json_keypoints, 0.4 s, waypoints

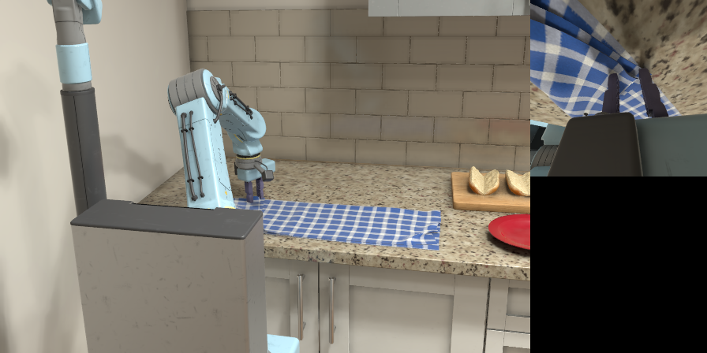R 610 119 930, 3 -2 -100, 87 -50 4, 26. Base. Camera -974 -385 1541, 91 27 -32, 27 -96 -3
{"arm": {"points": [606.5, 121.9, 1050.2, 590.0, 130.4, 929.5, 629.9, 107.5, 931.2]}, "base": [0.0, 0.0, 0.000]}

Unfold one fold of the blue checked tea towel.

{"arm": {"points": [606.6, 121.9, 1048.4, 594.5, 127.9, 927.8, 625.4, 110.1, 929.1]}, "base": [0.0, 0.1, 0.000]}
